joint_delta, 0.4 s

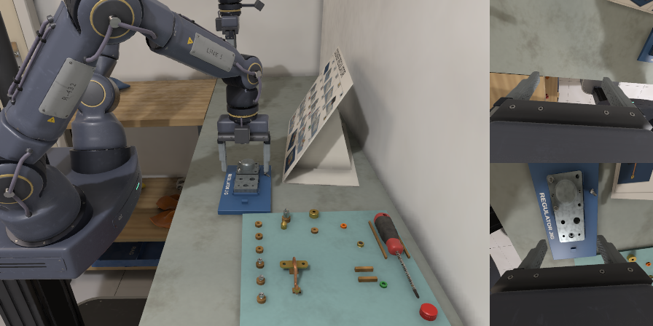R joints -23 45 10 89 -28 60 -39, 466 3 934, 0 0 -100, 100 -7 0, 88. L joints 12 11 -6 80 -18 83 -16, 424 415 1102, 0 0 -100, 0 -100 0, 110. Torso joints 505. Base. Camera 498 -761 1350, -4 88 -47, 100 2 -4

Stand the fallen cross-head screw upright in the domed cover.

R507518495513488469494500 B500500500
